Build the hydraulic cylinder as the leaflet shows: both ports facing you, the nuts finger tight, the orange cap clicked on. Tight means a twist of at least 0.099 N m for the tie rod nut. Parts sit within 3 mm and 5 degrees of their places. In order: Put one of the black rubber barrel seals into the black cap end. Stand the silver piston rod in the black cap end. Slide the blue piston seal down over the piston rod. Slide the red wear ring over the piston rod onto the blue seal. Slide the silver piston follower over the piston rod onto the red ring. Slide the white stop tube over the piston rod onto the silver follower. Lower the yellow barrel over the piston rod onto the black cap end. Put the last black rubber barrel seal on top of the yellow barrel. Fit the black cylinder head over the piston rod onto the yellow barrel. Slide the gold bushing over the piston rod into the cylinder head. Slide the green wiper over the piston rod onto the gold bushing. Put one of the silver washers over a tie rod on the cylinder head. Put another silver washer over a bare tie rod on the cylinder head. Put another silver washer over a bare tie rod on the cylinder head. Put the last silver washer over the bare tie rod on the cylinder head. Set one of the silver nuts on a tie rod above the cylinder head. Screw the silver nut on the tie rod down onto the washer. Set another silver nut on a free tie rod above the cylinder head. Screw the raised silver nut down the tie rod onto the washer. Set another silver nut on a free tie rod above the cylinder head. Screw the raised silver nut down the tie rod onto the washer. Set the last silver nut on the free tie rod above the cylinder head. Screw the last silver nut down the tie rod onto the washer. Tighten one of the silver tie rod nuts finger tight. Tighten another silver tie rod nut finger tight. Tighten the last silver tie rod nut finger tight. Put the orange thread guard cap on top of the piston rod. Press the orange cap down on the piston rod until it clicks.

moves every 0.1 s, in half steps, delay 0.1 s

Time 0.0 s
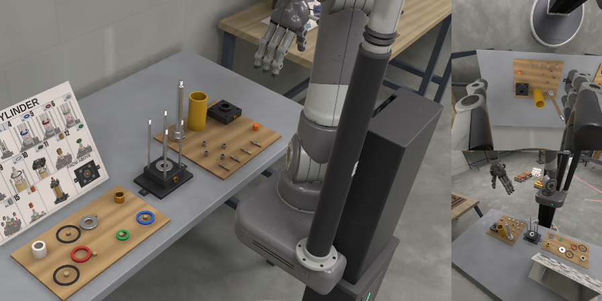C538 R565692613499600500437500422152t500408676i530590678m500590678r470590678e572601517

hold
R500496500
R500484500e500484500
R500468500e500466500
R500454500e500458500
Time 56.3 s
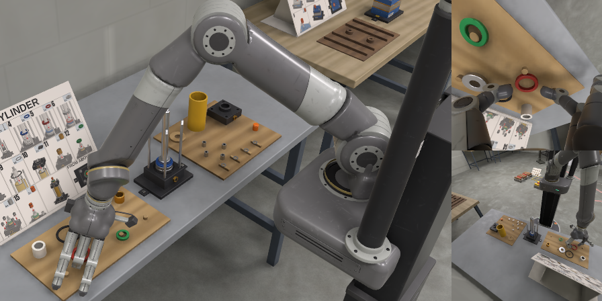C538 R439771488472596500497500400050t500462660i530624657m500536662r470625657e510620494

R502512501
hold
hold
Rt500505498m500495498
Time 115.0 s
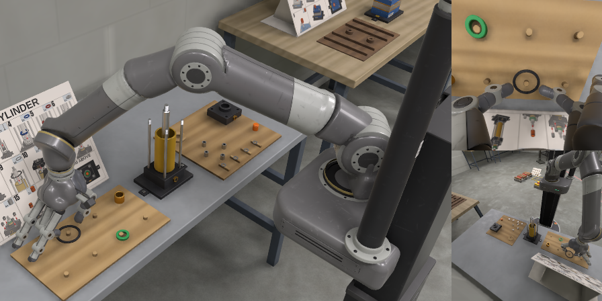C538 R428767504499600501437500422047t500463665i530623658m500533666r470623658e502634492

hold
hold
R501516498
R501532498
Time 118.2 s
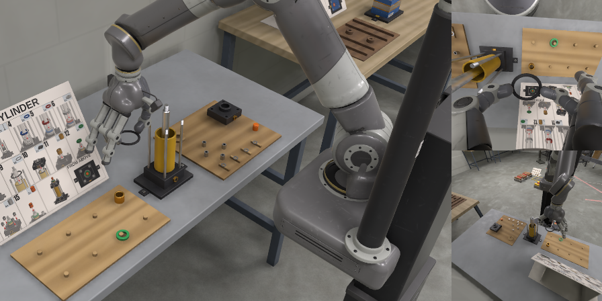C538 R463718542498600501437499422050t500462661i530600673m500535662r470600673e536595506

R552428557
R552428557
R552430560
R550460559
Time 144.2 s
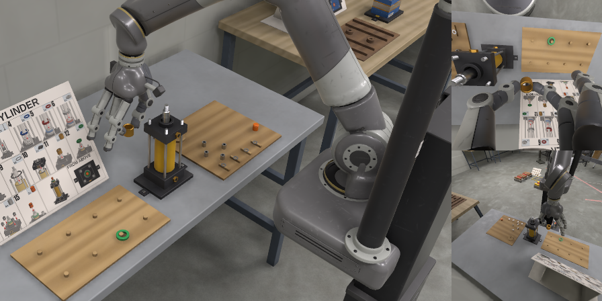C538 R463712545495600497437494422023t500476675i530595676m500522678r470595676e539593507

R562450560
R563460562
R563476562
R557492556
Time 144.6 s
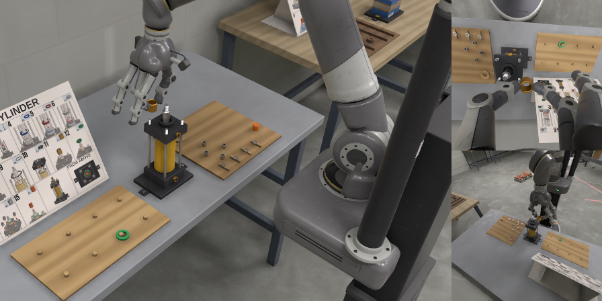C538 R477701559495600497437494422023t500476675i530595676m500522678r470595676e549587509

R537512537
R516526515
R503522503
R500510500
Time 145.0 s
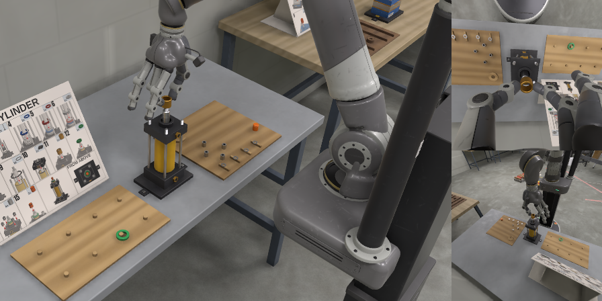C538 R484705565496600496437494422023t500476675i530595676m500522678r470595676e552587512

hold
hold
R500500500
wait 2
R503506500
R503512500
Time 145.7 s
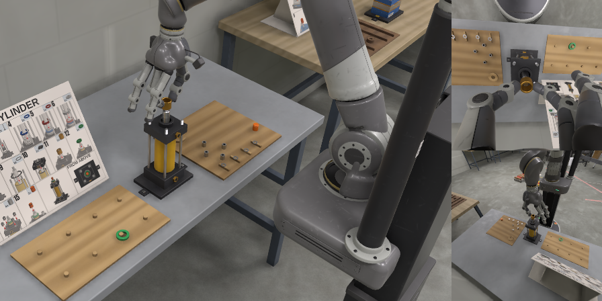C538 R484705566496600496437495422023t500476675i530595676m500522678r470595676e551587512

R502514501499500502500
R502512501
R500514500
R498516499
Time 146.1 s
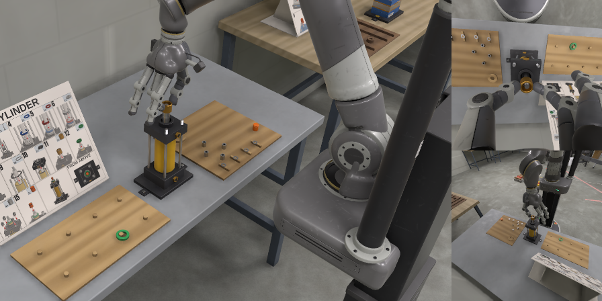C538 R484708566495600496437494422023t500476675i530595676m500522678r470595676e551588513

R500522500
R500526500
R501522498
R501516498
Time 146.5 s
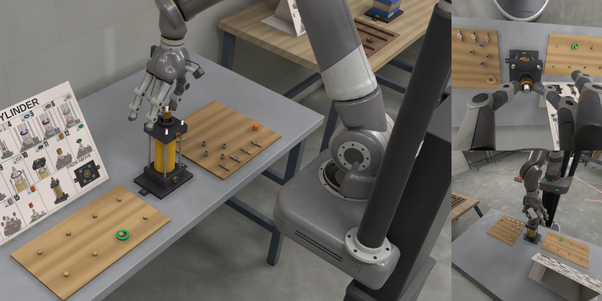C538 R484713566495600496437494422023t500476675i530595676m500522678r470595676e549589515

R501512498
R501512498
R501510498
R500508500
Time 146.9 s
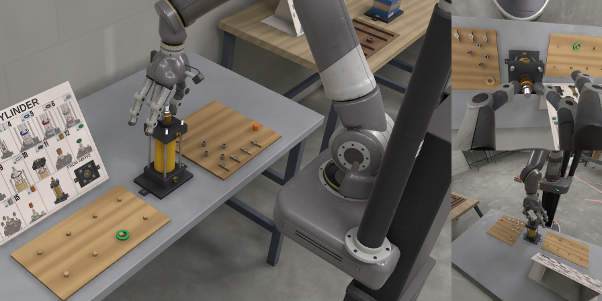C538 R484716565495600496437494422023t500476675i530595676m500522678r470595676e548590515

R502506501
R502504501
hold
hold
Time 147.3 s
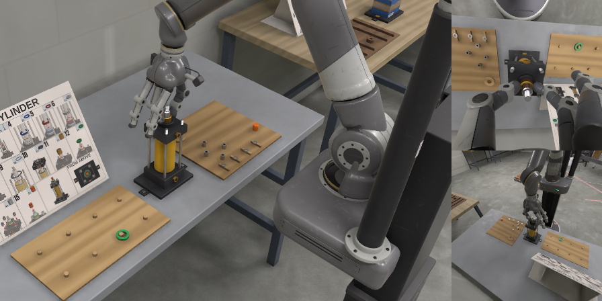C538 R484718566495600496437494422023t500476675i530595676m500522678r470595676e547590516

hold
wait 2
Rt500504499m500494498
Rt500499500m500499500
Rt500498500m500501500
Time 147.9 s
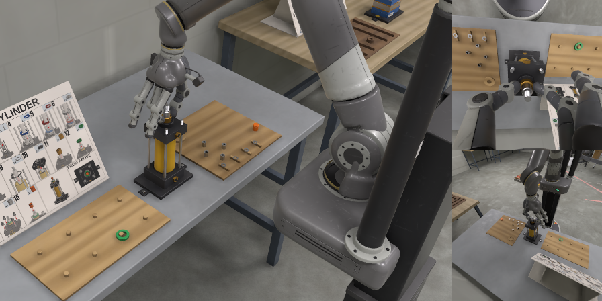C538 R484718566495600496437494422023t500475675i530595676m500522678r470595676e547590516

Rt500497500m500503500
Rt500496500m500504500
R500500500t500495500i500508496m500506500r500509496
Rt500495500i500516491r500517491
